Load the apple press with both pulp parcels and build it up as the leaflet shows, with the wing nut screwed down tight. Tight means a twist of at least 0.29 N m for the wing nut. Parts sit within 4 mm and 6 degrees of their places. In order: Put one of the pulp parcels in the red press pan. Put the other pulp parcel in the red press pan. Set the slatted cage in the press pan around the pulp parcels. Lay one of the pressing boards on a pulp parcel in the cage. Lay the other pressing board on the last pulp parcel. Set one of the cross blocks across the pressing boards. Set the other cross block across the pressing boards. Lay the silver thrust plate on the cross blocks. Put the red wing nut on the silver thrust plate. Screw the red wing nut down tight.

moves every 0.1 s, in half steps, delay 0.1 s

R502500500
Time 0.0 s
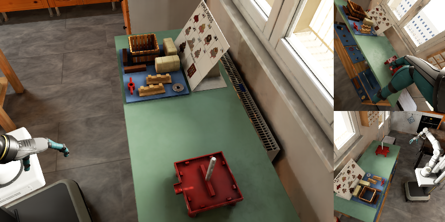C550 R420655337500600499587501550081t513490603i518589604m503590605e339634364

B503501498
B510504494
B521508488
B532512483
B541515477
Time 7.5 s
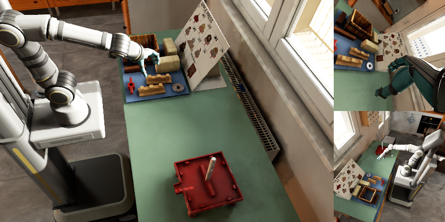C550 R485675452526596494548492588064t513501604i518578606m503578605e389610420

R520550597496472494500
R520548597496472492500
R520550595496472492500
R520550593496472492500
R520552593496470492500
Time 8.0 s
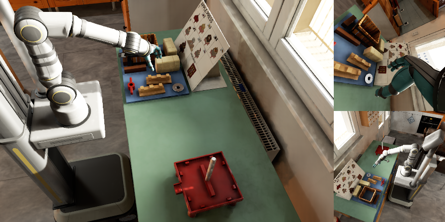C550 R489686473532595497528493596064t513501604i518578606m503578605e404609423

R520554597496470492500
R520554597496472492500
R522550598496472492500
R522550596496472492500
R520552597496472492500
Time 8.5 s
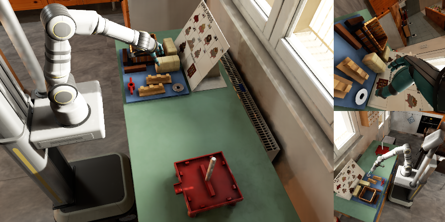C550 R492697492537593501509496600064t513501604i518578606m503578605e417611429

R522552596496472492500
R520552595496472492500
R522550596496472492500
R521548591496472492500
R516534565
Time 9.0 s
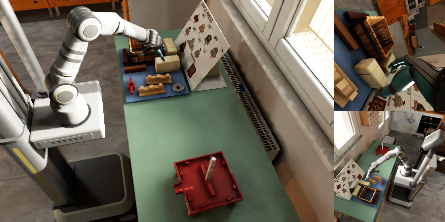C550 R496709516542591506486500599064t513501604i518578606m503578605e435622442

hold
R506502508
hold
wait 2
R502498498500498500500
R500506498t500501500i500501500
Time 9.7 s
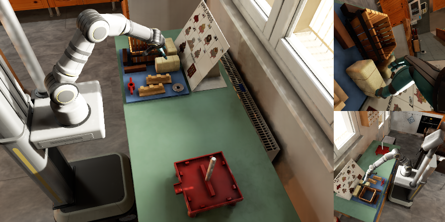C550 R497711520543590508482500598064t513501604i518578606m503578605e438625445

R498522496t500507500i500498500m500498500
R498534496t500501500i500499500m500499500
R498540496t500504500i500499500m500498500
R498542498t500498500i500499500m500499500
R498544500
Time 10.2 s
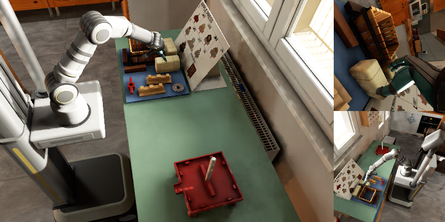C550 R497717520543590508481500598059t513505604i518577606m503576605e442627445

R500542500
R500540500
R500532498
hold
Rm500501500
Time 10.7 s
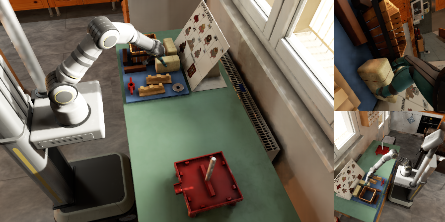C550 R497725520543590508481500598060t513503604i518576606m503576605e446631444

hold
hold
R498500500t500506500i500496500m501494500
R498500502t500511500i500490500m501489500
Rt500505500i500490500m501500500
R500500500t500504500i500504500
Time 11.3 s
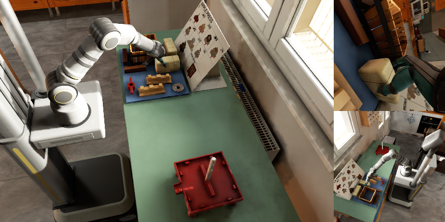C550 R496726520542590508481500598051t513508605i518571606m503572606e447632444

Rt501515498i500493499m500494498
Rt502531493i499481497m500486497
Rt504542486i499471494m500483497
hold
Rt504543484i500472493m501483496
Rt504541485i500473494
Rt503537488i499476495m500485497
Rt502532491i499480496m500487497
Rt502527494i499483498m500489498
Rt502522496i500487499m500491499
Rt501519497i500489499m500492499
Rt501518497i500489499
Rt501521497i500488499
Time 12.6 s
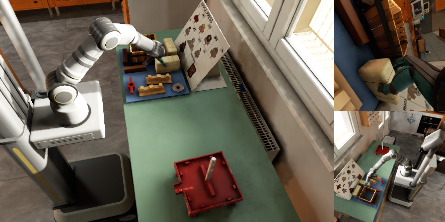C550 R496726520543590508481500598048t513510605i518570605m503571605e447632444

Rt502529493i500483497m501489498
R502498498t503536490i499478496m501486497
Rt503538488i499476495m500485497
hold
Rt503536489
Rt503534490i500479496m500487497
Rt502530492i500481497m501488498
R500494498t502526494i500484498m500489498
R500486498t501523495i499486498m500490498
R500474496t501522496m500491499
R500462496t501522496i499487499
R500450496
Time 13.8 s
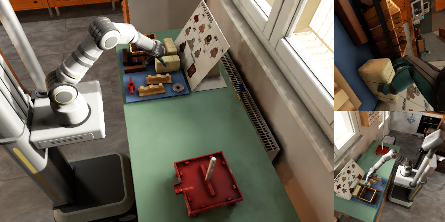C550 R496724520542590508481501598048t513510605i518570605m503571606e445630444

R500436498t501525495i500485498m500490498
R500438498t501528493i500482497m500489497
R500458498t501531492i499480497m500487497
R500480496
Ri499481497m500488497
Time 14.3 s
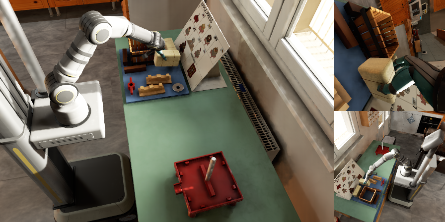C550 R496714520542590508481500598047t514510604i518570605m503570606e439626444

Rt500530492
Rt500529493i500482497
R497486490t500527494i500483498m500489498
R494468474
R491450455t500526494i499484498
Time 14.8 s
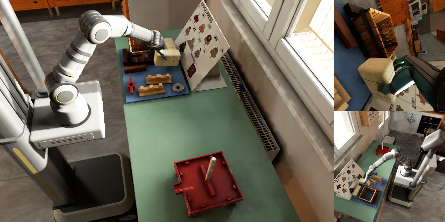C550 R496713519542590508481500598047t513510605i518570605m503570606e439625444

R489440445t500525495i499485498m500490498
R498448436500506498500
R512468427500516498500
R525486417498526498500
R529494412498532498500
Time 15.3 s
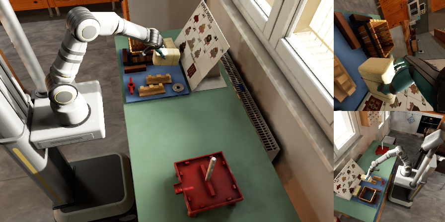C550 R496704508543590507484500599048t513510605i517570605m503570606e432618437

R529494412498534496500t499526494i500484498
R531492412498534496500
R531492412498532496500t500528494i500483498m501489497
R533494414498532496500
R531496414496532496500
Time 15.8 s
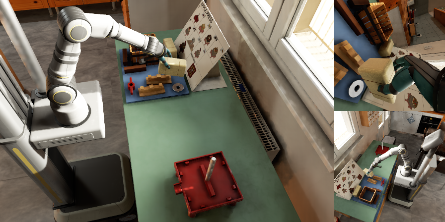C550 R503703489546589495508501600047t513510604i518570605m503571606e427615431

R531494414496534496500
R529494412498534496500
R529494412498532496500
R531494410498532496500
R533494412498532496500t501529493i499482497m500488497
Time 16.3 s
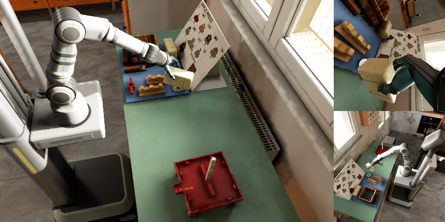C550 R510702470545587482533502595047t513510605i518570605m504571606e425613428

R533496414498534496500
R533496414498534496500
R533496414498532496500
R535496412496532496500
R535496410496532496500t501528494i499483498
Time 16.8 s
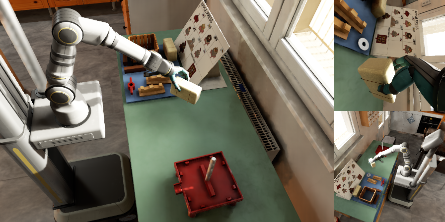C550 R518702451542586471555502584047t513510604i518570605m504571606e425613426

R535494410496532496500
R533492410498534496500
R533492412498534496500
R533492414498534496500
R533494414498532496500
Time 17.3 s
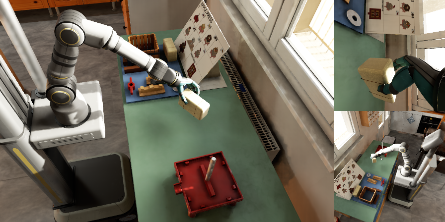C550 R526701432535585460574502568047t513510605i518570605m504570606e428614426

R535492412496532496500
R533494410496532496500
R533494412496534496500
R533494414496534496500e538528534
R533494414496532496500e542532537
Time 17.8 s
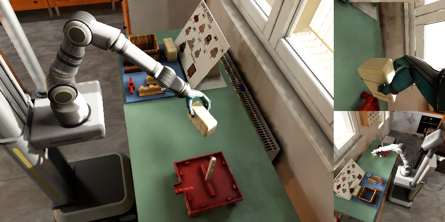C550 R535700410525583450589501545047t513510605i518570605m504570606e435619432

R533494412496532496500e546538535
R529496416498526496500e543534517
R523498425498516496500t502527494i499484498m499489497e535524492
R516500433e524514469
R512502439e518508459
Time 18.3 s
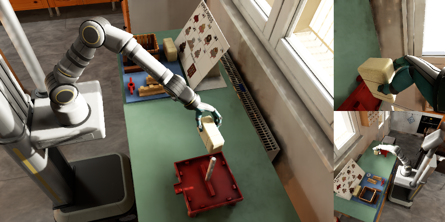C550 R541700394517582446596499528047t513510605i518570605m504570606e443625435

R510504438
R510506438
R510504436t500528494i500483498
R510504436
R512502437
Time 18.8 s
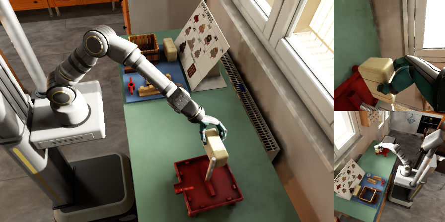C550 R544701380517582445596499528047t514510605i518570605m503570605e447627426

R512502437
R512502439
R512504441
R509504452
R506500470
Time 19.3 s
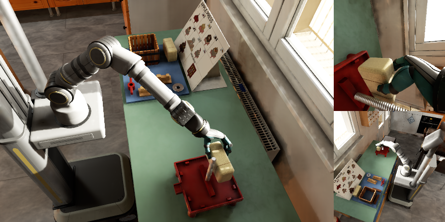C550 R547703366517582445596499528047t514510605i518570605m503570605e452632416

hold
hold
hold
hold
hold
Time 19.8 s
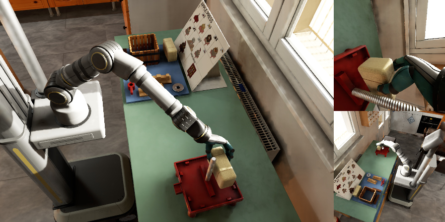C550 R547703363517582445596498528047t514510605i518570605m503570605e452633415

hold
R498496502
Rt499528494
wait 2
R498508498500502500500
R496520494
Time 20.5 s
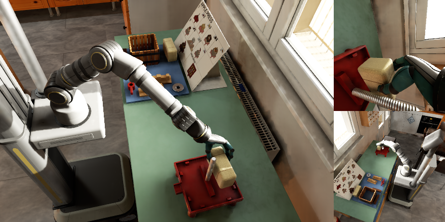C550 R547703363517582445596498528047t513510605i518570605m503570605e452632415

R494528492
R494530492500502500500
R496526494
R498522498
R498518500
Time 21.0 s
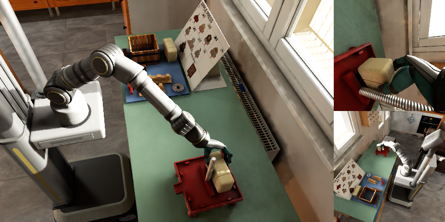C550 R546710362516582445597498526047t513510605i518570605m503570605e453634412

R498516500
R498514500
R498510500498500500500
R498508502
R498506502
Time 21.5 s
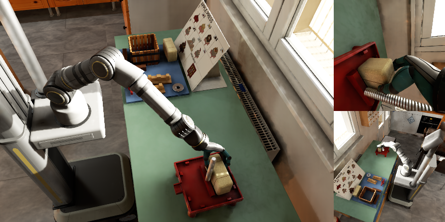C550 R546714362516582445596499526047t513510605i518570605m503570605e453635410

hold
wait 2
R500500500500500500500t500522496i499487499m501491498
Rt500507500i500496500m500497500
R500498502t500499500i500501500m500501500
Rt500499500i500501500
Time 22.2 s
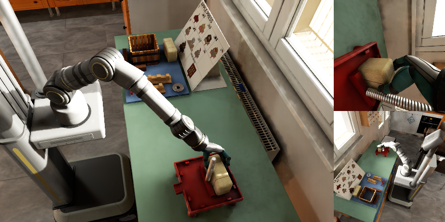C550 R546714361516582445597499526051t512509605i518572605m504572606e453635409

Rt500499500i500502500m500502500
Rt500498500i500502500m500502500
Rt500493500i500505500m500505500
R500500500i500505500
Rt500496500i499502500m500502500
Rt500499500i499499500m500499500
Rt500501500
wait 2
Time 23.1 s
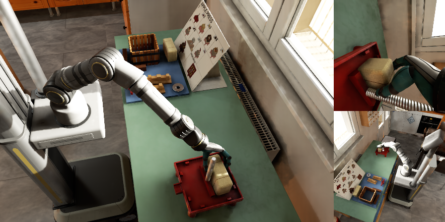C550 R546714362516582445597499526061t512503605i517576606m504576606e453635409

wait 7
R500498502
R498492508
R495482514
R495470524
R492460530
R492454536
R490450535
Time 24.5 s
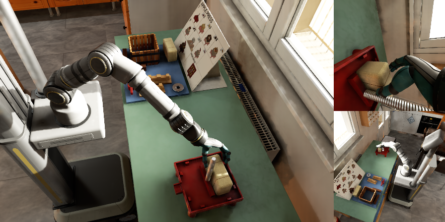C550 R545709366516582445597498526061t512503605i517576606m504576606e451631415

R490450535
R488456531
R493470522
hold
hold
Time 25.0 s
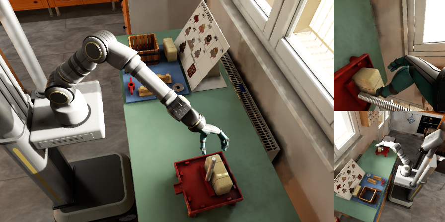C550 R543700372516582445597498526061t512503605i517576606m504576606e447627421

hold
hold
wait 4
R494502536506500500500t500497500i500503500m500503500
R486502569510500501500e482486537
R482502599514498501500
